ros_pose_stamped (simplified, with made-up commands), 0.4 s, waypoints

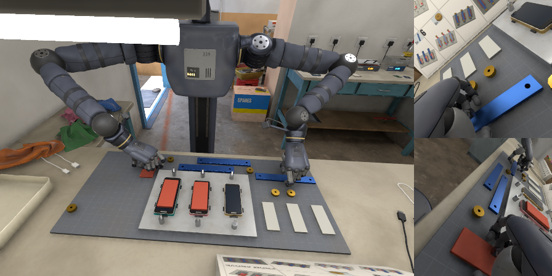R 396 -166 8, 0 0 -100, 0 100 0, 33, tips 15 14 109, 15 80 110, 7 43 74, -10 40 66, -21 39 59. L 419 325 10, 0 0 -100, -100 4 0, 22, tips 16 -21 107, 17 -72 108, 7 -44 74, -10 -40 66, -21 -39 60. Base. Camera 899 58 533, -80 -2 -60, -4 100 2
right_pose: {position: {x: 0.3961, y: -0.1662, z: 0.0084}, orientation: {x: -0.002, y: -1.000, z: 0.001, w: 0.001}}
right_gripper: {position: 0.0329}
right_thumb: {thumb_x: 0.0152, thumb_y: 0.0137, thumb_z: 0.1092}
right_index: {index_x: 0.0153, index_y: 0.0799, index_z: 0.1098}
right_middle: {middle_x: 0.0066, middle_y: 0.0432, middle_z: 0.0740}
right_ring: {ring_x: -0.0097, ring_y: 0.0399, ring_z: 0.0662}
right_little: {little_x: -0.0214, little_y: 0.0390, little_z: 0.0593}
left_pose: {position: {x: 0.4189, y: 0.3247, z: 0.0098}, orientation: {x: 0.693, y: -0.721, z: -0.002, w: 0.001}}
left_gripper: {position: 0.0215}
left_thumb: {thumb_x: 0.0164, thumb_y: -0.0214, thumb_z: 0.1066}
left_index: {index_x: 0.0167, index_y: -0.0722, index_z: 0.1077}
left_middle: {middle_x: 0.0067, middle_y: -0.0436, middle_z: 0.0740}
left_ring: {ring_x: -0.0098, ring_y: -0.0401, ring_z: 0.0664}
left_little: {little_x: -0.0208, little_y: -0.0393, little_z: 0.0596}
base: {forward: 0.0000, left: 0.0000, turn_left: 0.000}

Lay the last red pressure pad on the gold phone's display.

right_pose: {position: {x: 0.3966, y: -0.1658, z: 0.0018}, orientation: {x: -0.002, y: -1.000, z: 0.001, w: 0.000}}
right_gripper: {position: 0.0332}
right_thumb: {thumb_x: 0.0148, thumb_y: 0.0137, thumb_z: 0.1091}
right_index: {index_x: 0.0152, index_y: 0.0803, index_z: 0.1102}
right_middle: {middle_x: 0.0066, middle_y: 0.0432, middle_z: 0.0741}
right_ring: {ring_x: -0.0097, ring_y: 0.0400, ring_z: 0.0663}
right_little: {little_x: -0.0210, little_y: 0.0389, little_z: 0.0587}
left_pose: {position: {x: 0.4193, y: 0.3249, z: 0.0019}, orientation: {x: 0.693, y: -0.721, z: -0.002, w: 0.001}}
left_thumb: {thumb_x: 0.0164, thumb_y: -0.0211, thumb_z: 0.1067}
left_index: {index_x: 0.0167, index_y: -0.0718, index_z: 0.1072}
left_middle: {middle_x: 0.0063, middle_y: -0.0434, middle_z: 0.0745}
left_ring: {ring_x: -0.0099, ring_y: -0.0402, ring_z: 0.0666}
left_little: {little_x: -0.0211, little_y: -0.0396, little_z: 0.0597}
